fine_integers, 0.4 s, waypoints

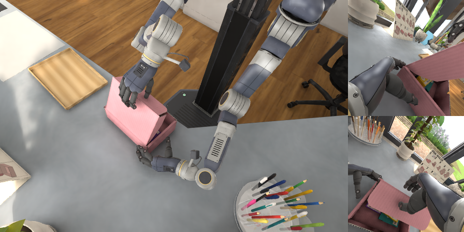R 535 -18 968, 6 0 -100, 100 -2 6, 44, tips 15 18 124, 21 76 126, 4 77 125, -13 77 122, -28 79 109. L 564 79 803, -42 -84 -34, -89 45 0, 96, tips 15 12 123, 21 -104 125, 4 -106 125, -12 -107 122, -28 -104 102. Base. Camera 808 282 1554, -45 -26 -86, -65 75 11
53501,-1830,96756,22154,21728,646,4360,1494,1801,12416,2068,7649,12552,422,7673,12526,-1266,7731,12163,-2789,7912,10875,56408,7943,80326,10447,-16931,7362,9600,1494,1246,12287,2091,-10412,12475,434,-10630,12548,-1247,-10711,12177,-2777,-10425,10227,0,0,0

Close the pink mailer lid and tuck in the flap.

51295,-1705,95005,21204,20792,2343,4318,1528,1888,12419,2050,7689,12516,419,7676,12522,-1283,7743,12179,-2793,7914,10872,56399,7988,80325,10570,-16910,7406,9600,1506,1176,12322,2091,-10618,12452,440,-10609,12535,-1241,-10707,12181,-2853,-10487,10252,8,-37,-2
